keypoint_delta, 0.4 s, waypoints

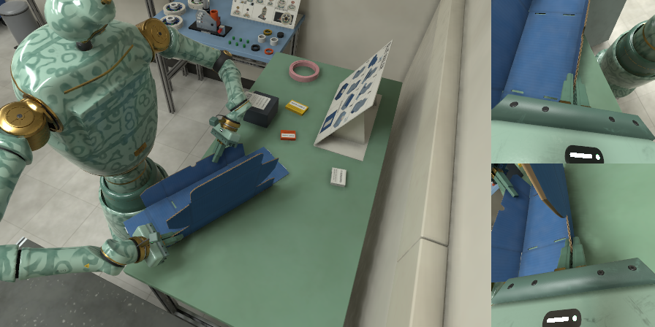R -211 898 437, 62 57 55, 56 17 -81, 2. L -116 890 735, -42 74 -53, -55 26 79, 3. Base. Camera 1726, 0 78 62, 100 1 0

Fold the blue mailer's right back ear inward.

R487499518518507474514498481 L499500502504498494499500502 B500500500
